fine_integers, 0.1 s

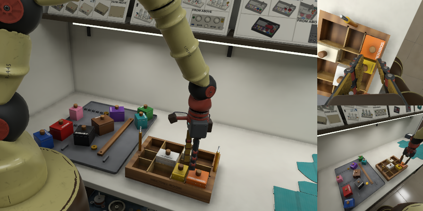R 539 -163 991, 0 0 -100, -69 -73 0, 34. Base. Camera -55 -549 1545, 65 61 -45, 71 -70 6
53893,-16304,99093,-29176,11644,-71,3374,0,0,0

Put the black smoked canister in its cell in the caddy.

51745,-11508,99260,-29184,11637,-19,3376,5,-6,-2
